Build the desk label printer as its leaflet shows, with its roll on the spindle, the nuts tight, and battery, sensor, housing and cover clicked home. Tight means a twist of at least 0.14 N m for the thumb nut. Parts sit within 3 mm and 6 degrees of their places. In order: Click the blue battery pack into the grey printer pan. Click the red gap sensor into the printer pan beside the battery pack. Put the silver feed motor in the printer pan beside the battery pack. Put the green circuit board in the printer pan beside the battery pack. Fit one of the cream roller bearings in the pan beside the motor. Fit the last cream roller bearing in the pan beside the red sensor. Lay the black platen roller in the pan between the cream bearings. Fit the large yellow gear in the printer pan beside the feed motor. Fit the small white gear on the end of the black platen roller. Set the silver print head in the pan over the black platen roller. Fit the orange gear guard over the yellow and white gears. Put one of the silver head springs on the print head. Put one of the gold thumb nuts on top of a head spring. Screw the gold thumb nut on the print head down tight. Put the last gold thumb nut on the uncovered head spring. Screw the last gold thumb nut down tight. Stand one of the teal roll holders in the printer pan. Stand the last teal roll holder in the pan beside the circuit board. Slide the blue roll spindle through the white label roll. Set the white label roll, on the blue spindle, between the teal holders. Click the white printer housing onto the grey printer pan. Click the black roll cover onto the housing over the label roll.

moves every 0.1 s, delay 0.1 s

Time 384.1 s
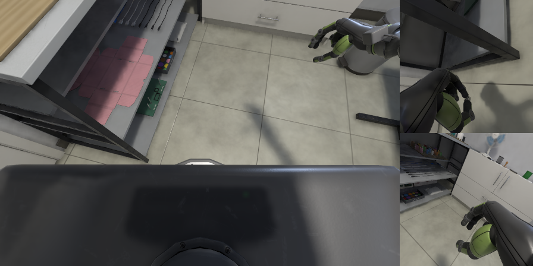C569 R589591354473593524492473596029t515525625i523569625m506569625r490540566l478539559e635546250 L399729276463592483543500410000t518466606i519446608m506456567r490458560l479460554e411617231 E500569

R500479501e500479500 L500479500e500479500
R500478501e500479500 L499479500e500480500
R499480500e500479500 L499479500e500479500
R499478501e500479500 L500480500e501480501
R499478501e500479500 L500479500e500479500
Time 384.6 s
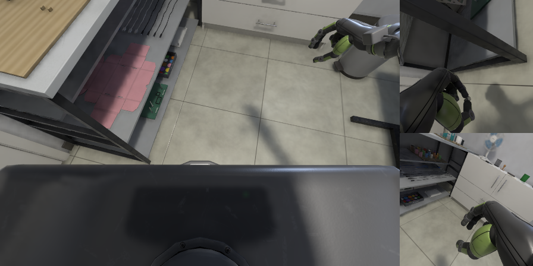C569 R589591354473593524492473596029t515525625i523569625m506569625r490540566l478539559e635546250 L399729276463592483543500410000t518466606i519446608m506456567r490458560l479460554e412617231 E500569

R500479501e500479500 L500479501e500479500
R500480501e500479500 L499480500e501480501
R499479501e500479500 L500479500e500479500
R499479501e500479500 L500479500e500479500
R499478500e500479500 L500478500e500479500
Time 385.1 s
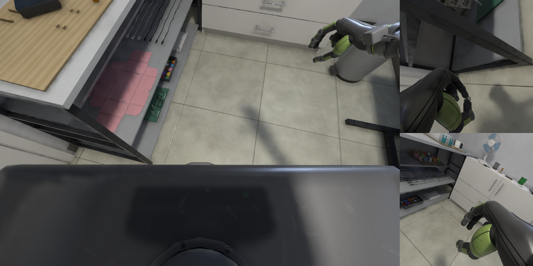C569 R589591354473593524492473596029t515525625i523569625m506569625r490540566l478539559e635546250 L399729276463592483543500410000t518466606i519446608m506456567r490458560l479460554e412617231 E500569

R500479500e500479500 L500479501e501479501
R500479501e500479500 L499479500e500479500
R500479501e500479500 L500480500e500480500
R499479501e500480500 L500479500e500480500
R499478501e500479500 L500478501e500479500
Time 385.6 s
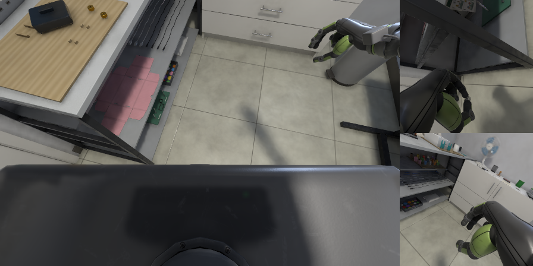C569 R589592354473593524492473596029t515525625i523569625m506569625r490540566l478539559e635546249 L399729276463592483543500410000t518466606i519446608m506456567r490458560l479460554e412617231 E500569

R499479500e500478500 L500478500e500479500
R499477501e500479500 L499479500e500479500
R499479500e500480500 L499480500e500480500
R500480500e500480500 L500480500e500480500
R500480501e500480500 L500480500e501480501
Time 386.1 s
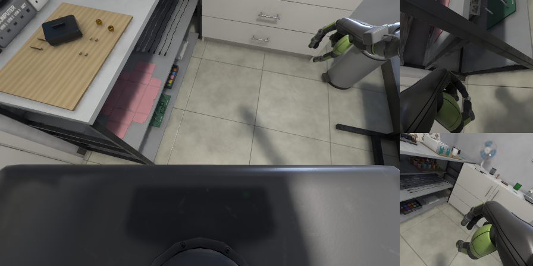C569 R589591353473593524492473596029t515525625i523569625m506569625r490540566l478539559e635546249 L398729276463591483543500410000t518466606i519446608m506456567r490458560l479460554e412617231 E500569

R499480501e500479500 L500480500e501480501
R499479501e500479500 L500480501e501480501
R499477501e500479500 L500479501e500479500
R500479500e500479500 L500479500e500479500
R499479500e500479500 L499479500e500479500
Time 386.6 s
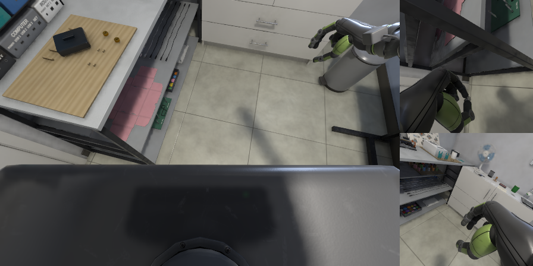C569 R589592354473593524492473596029t515525625i523569625m506569625r490540566l478539559e635546249 L399729276463592483543500410000t518466606i519446608m506456567r490458560l479460554e412617231 E500569

R499479500e500479500 L499479500e500479500
R499480500e500479500 L500481500e502480501
R500483500e500479501 L500484500e504482503
R500487501e500483501 L500487501e504485504
R499490501e500489501 L500490501e502489502
